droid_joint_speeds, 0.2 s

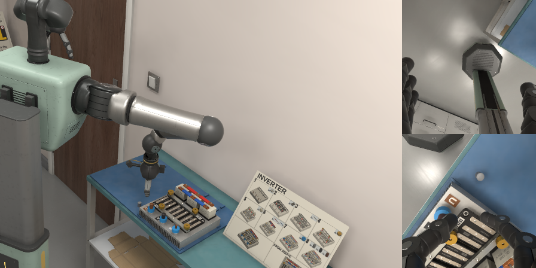R joints 72 84 -110 138 -58 -31 117, 279 -334 131, 9 3 -100, 95 31 10, 27, tips 0 -23 145, 23 103 129, 0 22 147, -23 102 129. L joints 150 37 -119 113 -84 46 -115, 439 209 547, 0 0 -100, 0 -100 0, 126, tips 0 76 145, 23 -74 147, 0 -74 147, -23 -74 147. Torso joints 919. Base. Camera -1084 -878 1239, 84 22 -49, 33 -93 14

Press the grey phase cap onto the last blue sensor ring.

[0.18, -0.77, -0.31, -0.21, -0.01, -0.16, 0.83, 0.78, 0.000, 0.000, 0.000, 0.000, 0.000, 0.000, 0.000, 0.000, 0.000, 0.000, 0.000, 0.000, 0.00, 0.01, 0.01, 0.03, 0.01, -0.01, 0.03, 0.00, 0.000, 0.000, 0.000, 0.000, 0.000, 0.000, 0.000, 0.000, 0.000, 0.000, 0.000, 0.000, 0.006, 0.000, 0.000, 0.00]
